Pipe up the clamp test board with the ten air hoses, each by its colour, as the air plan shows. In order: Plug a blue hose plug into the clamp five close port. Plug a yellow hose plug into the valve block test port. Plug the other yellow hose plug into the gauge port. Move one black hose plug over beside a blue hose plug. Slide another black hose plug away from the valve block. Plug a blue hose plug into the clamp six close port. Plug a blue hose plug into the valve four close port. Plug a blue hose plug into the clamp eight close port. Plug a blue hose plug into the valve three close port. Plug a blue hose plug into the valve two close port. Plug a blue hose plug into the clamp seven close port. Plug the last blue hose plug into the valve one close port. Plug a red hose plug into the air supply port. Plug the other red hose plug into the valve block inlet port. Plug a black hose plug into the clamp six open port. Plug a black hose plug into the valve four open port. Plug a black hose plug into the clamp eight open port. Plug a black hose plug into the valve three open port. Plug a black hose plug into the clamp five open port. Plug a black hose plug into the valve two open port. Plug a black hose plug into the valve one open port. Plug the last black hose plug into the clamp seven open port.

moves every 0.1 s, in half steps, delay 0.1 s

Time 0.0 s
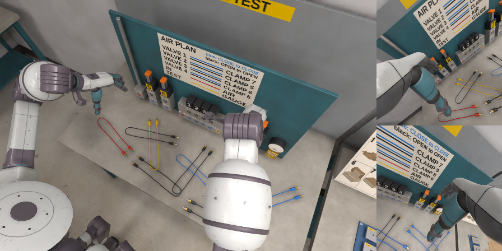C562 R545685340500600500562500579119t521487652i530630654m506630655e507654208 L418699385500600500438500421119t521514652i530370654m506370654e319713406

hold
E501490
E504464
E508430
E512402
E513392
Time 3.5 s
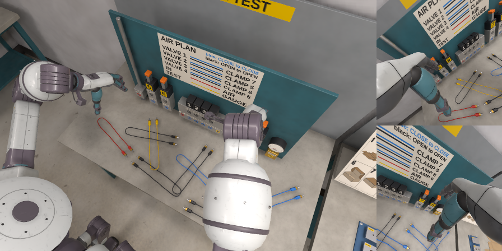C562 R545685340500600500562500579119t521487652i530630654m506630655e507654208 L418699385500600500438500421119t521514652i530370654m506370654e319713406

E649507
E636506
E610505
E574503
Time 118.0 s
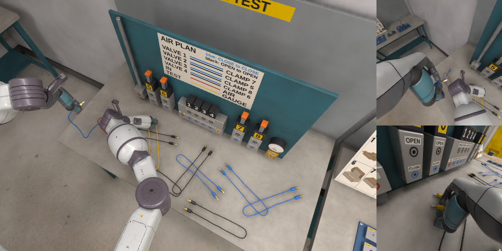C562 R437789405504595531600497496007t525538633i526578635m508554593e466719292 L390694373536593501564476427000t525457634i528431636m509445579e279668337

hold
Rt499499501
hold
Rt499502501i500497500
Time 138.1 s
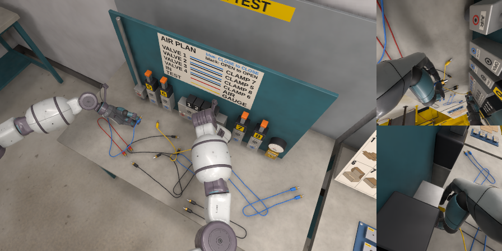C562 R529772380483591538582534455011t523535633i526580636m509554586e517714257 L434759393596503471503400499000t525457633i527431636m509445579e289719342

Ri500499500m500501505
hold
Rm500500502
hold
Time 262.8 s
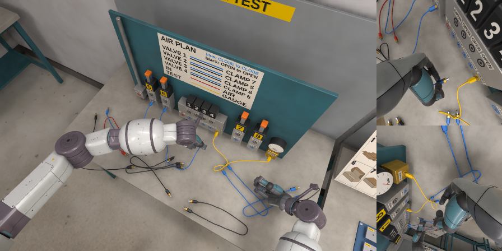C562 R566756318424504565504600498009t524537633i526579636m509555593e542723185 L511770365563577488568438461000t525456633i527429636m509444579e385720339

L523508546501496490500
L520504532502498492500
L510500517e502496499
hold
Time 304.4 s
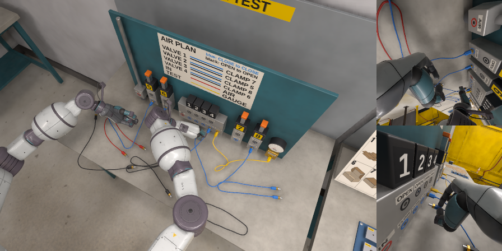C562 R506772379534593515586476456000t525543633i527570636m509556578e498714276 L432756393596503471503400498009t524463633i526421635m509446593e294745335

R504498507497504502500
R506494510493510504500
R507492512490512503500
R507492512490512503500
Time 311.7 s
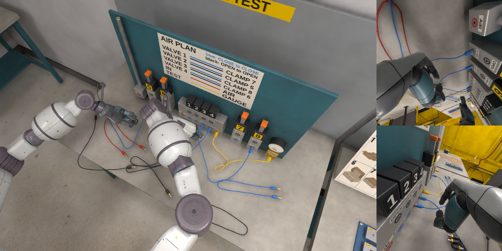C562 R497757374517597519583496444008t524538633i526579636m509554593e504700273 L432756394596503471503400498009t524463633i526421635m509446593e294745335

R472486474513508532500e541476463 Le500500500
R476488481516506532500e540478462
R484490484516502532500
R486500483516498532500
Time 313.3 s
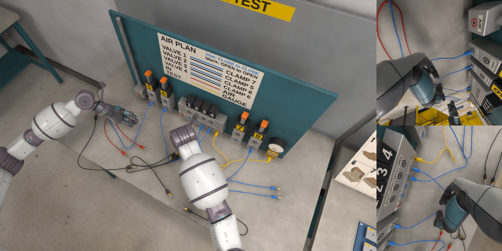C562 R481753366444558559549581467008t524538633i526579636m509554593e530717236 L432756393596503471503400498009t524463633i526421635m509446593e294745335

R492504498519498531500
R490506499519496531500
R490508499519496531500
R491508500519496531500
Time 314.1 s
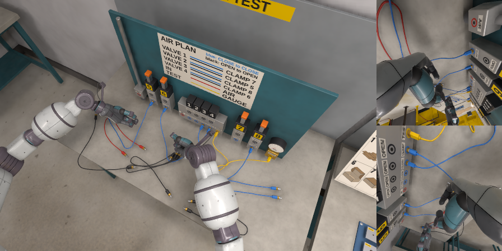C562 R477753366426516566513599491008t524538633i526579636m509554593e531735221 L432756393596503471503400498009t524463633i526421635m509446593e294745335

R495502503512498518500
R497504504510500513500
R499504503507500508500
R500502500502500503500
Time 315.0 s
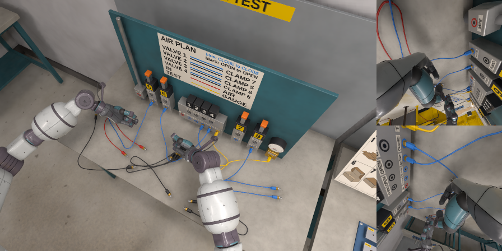C562 R476753367425504566503600498008t524538633i526579636m509554593e530741219 L432756394596503471503400498009t524463633i526421635m509446593e294745335

R500500500 L495500503 B500497500
L493500504 B500496500
L490500506 B500495500
L488500507 B500494500
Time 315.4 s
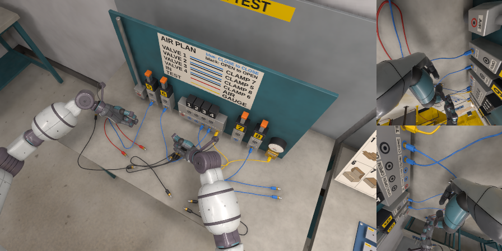C562 R477753366425504566503600498008t524538633i526579636m509554593e531741218 L431756394596503471503400498009t524463633i526421635m509446593e294745334

L486500508 B500493500
L486500508 B500492500
L484500509 B500491500
L483500510 B500490500
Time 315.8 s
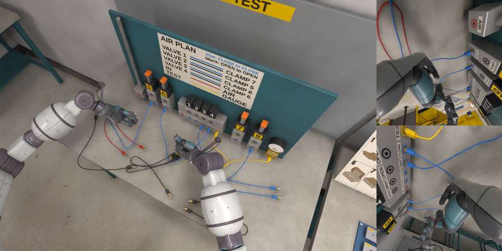C562 R480753365425504566503600498008t524538633i526579636m509554593e534741217 L431756394596503471503400498009t524463633i526421635m509446593e296744332

L481500511 B500489500
L479500512 B500488499
L479500512 B500487499
L477500513 B500487500
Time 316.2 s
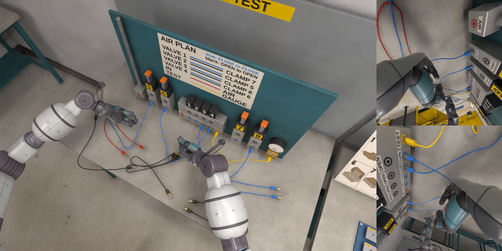C562 R485753362425504566503600498008t524538633i526579636m509554593e538741214 L431756394596503471503400498009t524463633i526421635m509446593e298744329

L476500514 B500486500
L472500516 B500485500
L470500517 B500484500
L472500516 B500484500
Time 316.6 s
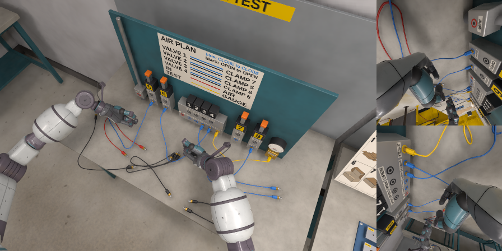C562 R490753359425504566503600498008t524538633i526579636m509554593e544741211 L431756394596503471503400498009t524463633i526421635m509446593e301743326

L472500516 B500484499
L470500517 B500484499
L469500518e488488500 B500483500
L467500519 B500482500
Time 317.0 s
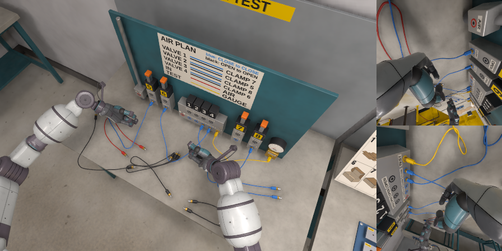C562 R496753356425504566503600498008t524538633i526579636m509554593e550741208 L431756394596503471503400498009t524463633i526421635m509446593e305742322

L467500519 B500482500
L469502518 B500482500
L469500518 B500482500
L467500519 B500481499
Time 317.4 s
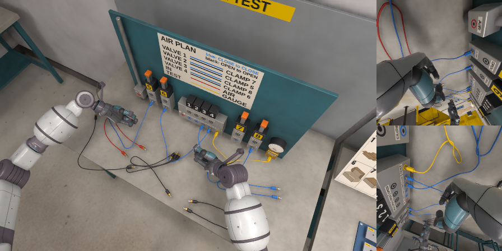C562 R502753352425504566503600498008t524538633i526579636m509554593e556741204 L431756394596503471503400498009t524463633i526421635m509446593e310740318

L467500519 B500481499
L467500519 B500481500
L467500519 B500482500
L465500520 B500482500
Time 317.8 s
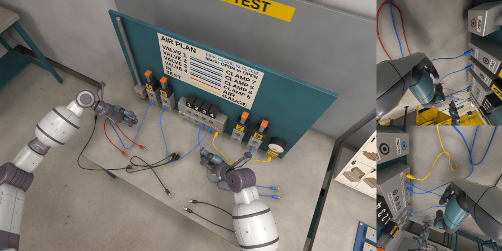C562 R509753348425503566503600498008t524538633i526579636m509554593e563741200 L431756394596503471503400498009t524463633i526421635m509446593e315739314

L467500519 B500482500
L469500518 B500482500
L470500517 B500483499
L470500517 B500483499
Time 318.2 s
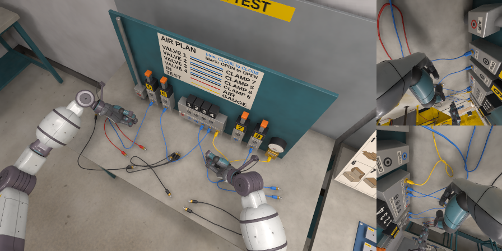C562 R516753344425504566503600498008t524538633i526579636m509554593e569741196 L431756394595503470503400498009t524463633i526421635m509446593e321738310

L470500517 B500483500
L472500516 B500484500
L472498516 B500485500
L474500515e497488504 B500485500
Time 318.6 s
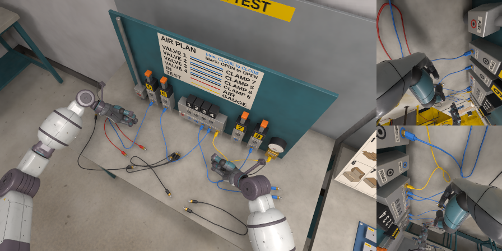C562 R522753341425504566503600498008t524538633i526579636m509554593e575741193 L431756394595503470503400498009t524463633i526421635m509446593e326737307

L474500515 B500486500
L476500514 B500486499
L477500513 B500487499
L477500513 B500488500
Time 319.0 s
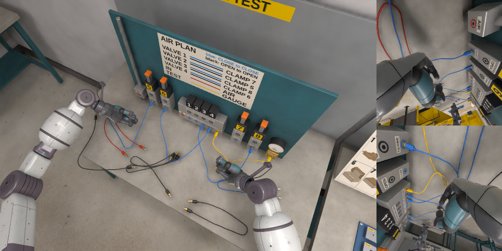C562 R527753338425504566503600498008t524538633i526579636m509554593e580740190 L431756394595503470503400498009t524463633i526421635m509446593e331736305

L481500511 B500489500
L479502512 B500490500
L483500510 B500491500
L486500508 B501491500
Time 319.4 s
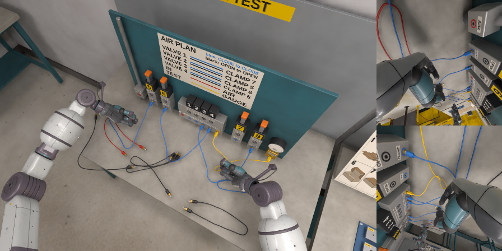C562 R530753336425504566503600498008t524538633i526579636m509554593e583740188 L431756394595503470503400498009t524463633i526421635m509446593e334735303

L488500507 B501492500
L489500509 B500493500
L491500508 B500495500
L490500503 B500496500
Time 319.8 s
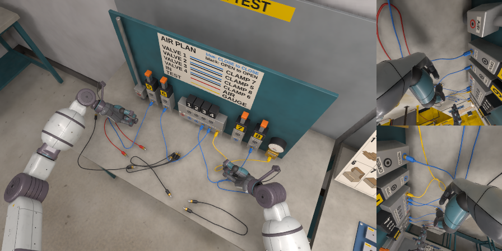C562 R533753335425503566503600498008t524538633i526579636m509554593e586740187 L431756394595503470503400498009t524463633i526421635m509446593e337735302

L492500502 B500497500
B500498500
L499500503
hold
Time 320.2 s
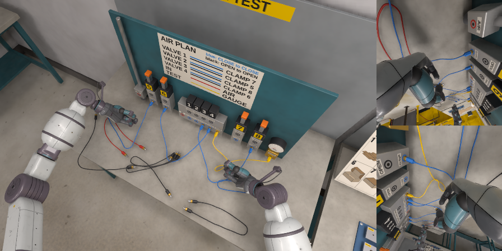C562 R534753334425504566503600498008t524538633i526579636m509554593e587740186 L431756394595503470503400498009t524463633i526421635m509446593e338734302

hold
hold
hold
hold
L489498504502498508500
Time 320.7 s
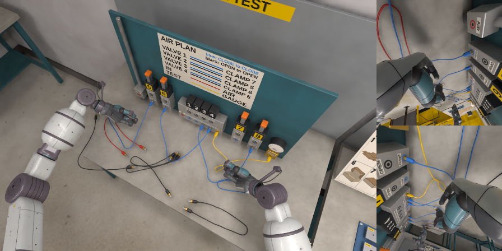C562 R534753335425504566503600498008t524538633i526579636m509554593e587740186 L431756395595503470503400498009t524463633i526421635m509446593e338734302

L474496510504494516500
L461492517508490523500
L455496518510490529500
L455496518510490531500
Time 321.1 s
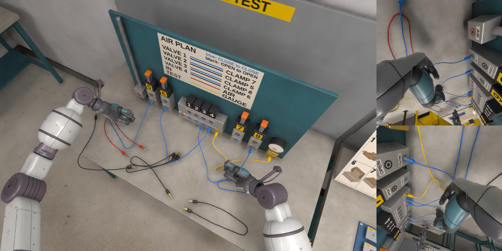C562 R534753335425504566503600498008t524538633i526579636m509554593e587740186 L425756397596516475515401495009t524463633i526421635m509446593e334730302

L455496518510488534500
L460500518510488534500
L460498518511488533500
L461502517511490531500
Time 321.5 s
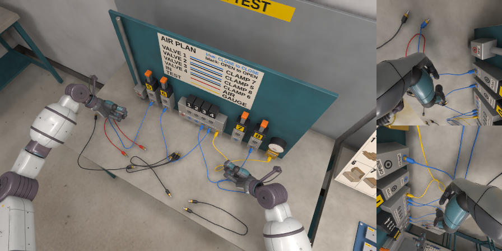C562 R534753335425503566503600498008t524538633i526579636m509554593e587740186 L416757402591538484537408490009t524463633i526421635m509446593e331724302

L461500517511488531500
L461502517510488534500
L463502516510488534500
L464504513510488534500
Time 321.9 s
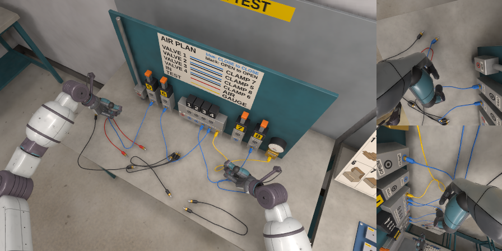C562 R534753335425504566503600498008t524538633i526579636m509554593e587740186 L407758406581558495558419487009t524463633i526421635m509446593e329720302

L468506513511490531500
L470508512509490532500e501482506
L471510514510488534500
L472508516510488534500
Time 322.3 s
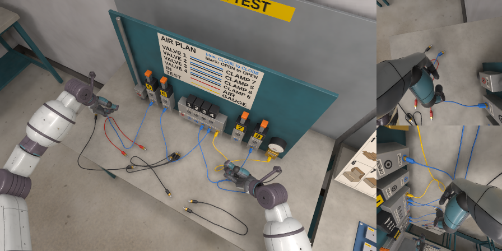C562 R534753335425504566503600498008t524538633i526579636m509554593e587741186 L400760409566575505575435488009t524463633i526421635m509446593e329717303

L474508515509488532500
L473512513508486530500
L472516511507484533500
L474522510507484533500
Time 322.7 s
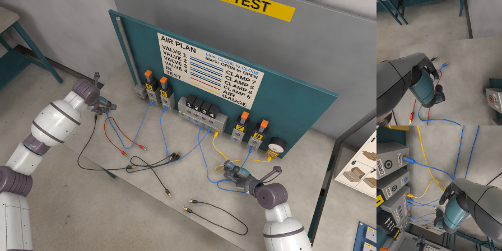C562 R534753335425504566503600498008t524538633i526579636m509554593e587741186 L393762412547587516588453492009t524463633i526421635m509446593e332716305

L475528509506484531500
L475534509506484531500
L475538512506484531500
L476542514507484533500
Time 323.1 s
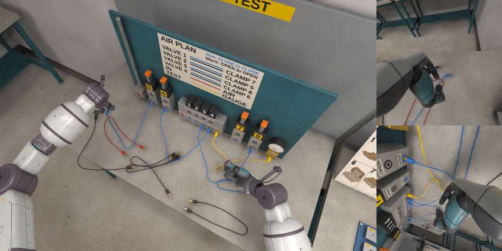C562 R534753335425504566503600498008t524538633i526579636m509554593e587741186 L387768415525594524597474500009t524463633i526421635m509446593e337718307

L476544514506484531500
L481540511505486529500e538510515
L484536509505488525500
L490528506505490520500
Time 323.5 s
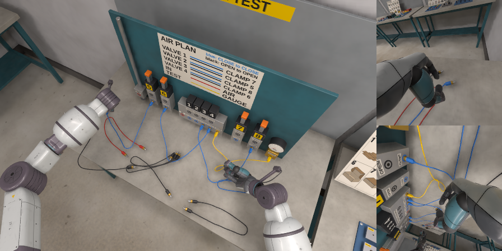C562 R534753335425504566503600498008t524538633i526579636m509554593e587741186 L381776418503596529599494510009t524463633i526421635m509446593e344720310

L494522501503492514500
L497512499502496508500
hold
hold
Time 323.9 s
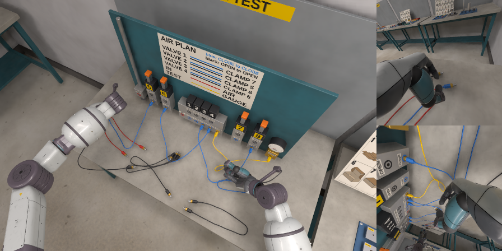C562 R534753335425504566503600498008t524538633i526579636m509554593e587741186 L379780418494595531599502514009t524463633i526421635m509446593e347722310

hold
L498510513498504501500
L497520523498508501500
L498528529500512500500
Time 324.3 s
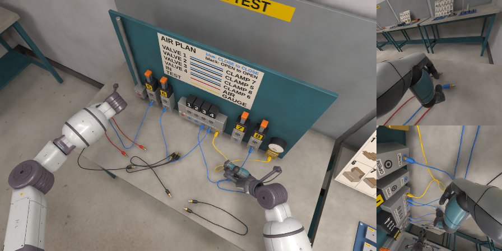C562 R534753334425504566503600498008t524538633i526579636m509554593e587741186 L379782420494595530599503511009t524463633i526421635m509446593e349722311

L499528526500510500500
L500526516500506500500
L498524505
L499520498502502499500
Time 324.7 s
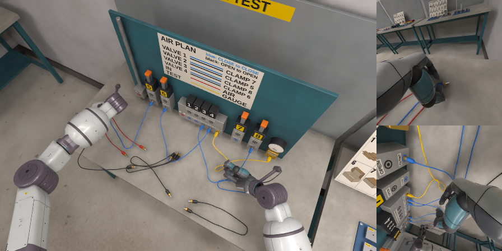C562 R534753335425504566503600498008t524538633i526579636m509554593e587741186 L379787424495595530600503507009t524463633i526421635m509446593e351724311

L498514497
hold
hold
hold
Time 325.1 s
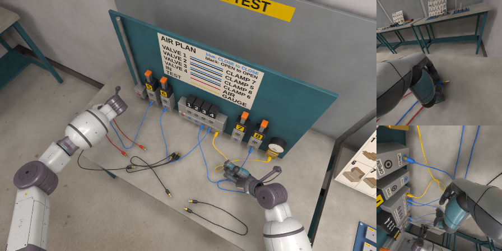C562 R534753335425504566503600498008t524538633i526579636m509554593e587741186 L378789423496595531600502506009t524463633i526421635m509446593e350725311

hold
Lt500497500i500504500
Lt500496500i500505500
Li500505500
Lt500497500i501505500
Lt500497500i501505500
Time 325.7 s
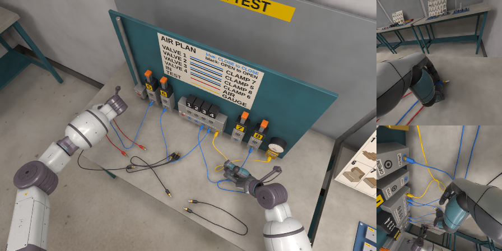C562 R534753335425504566503600498008t524538633i526579636m509554593e587741186 L378789423496595531600502506003t524459633i527426636m509446593e350725311

Li501505500
Lt500501500i500502500
L500502500t500499499i500502499m500500499
Lt500497498i500503498m500501496
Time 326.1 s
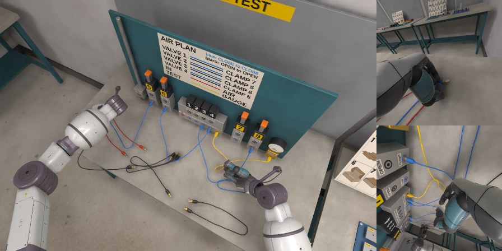C562 R534753335425504566503600498008t524538633i526579636m509554593e587741186 L378789423496595531600502506000t524459633i527430636m509446593e350725311

hold
Lt501496499i501503499m500500496
Lt500496499m500500496
Lm500500496
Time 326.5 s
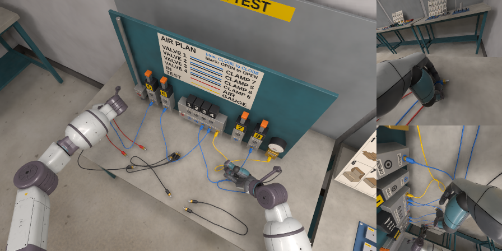C562 R534753335425504566503600498008t524538633i526579636m509554593e587741186 L378789423496595531600502506000t524458633i527430635m509446588e350725311

Lm500500496
hold
L500496500i500504498m500499497
L500490500
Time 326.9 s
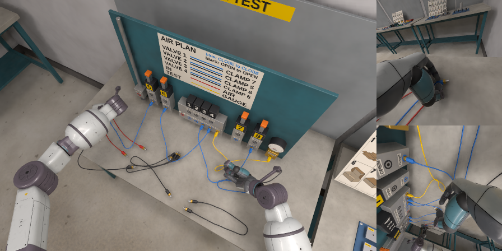C562 R534753335425504566503600498008t524538633i526579636m509554593e587741186 L378789423496595531600502506000t524458633i528430636m509446583e350725311

L499482503
L500480500
L499482498e497486502
L499484498
